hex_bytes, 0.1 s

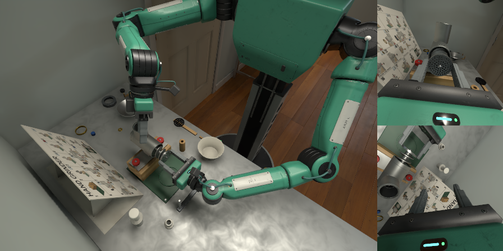R -132 521 391, -8 89 -45, 27 -41 -87, 60. L -68 705 418, -77 0 64, 64 0 77, 54. Base. Camera 864, 1 77 63, 100 -2 0

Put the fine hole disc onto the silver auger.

80080080080080080073E7FE8037F981D7EA81362B800800800
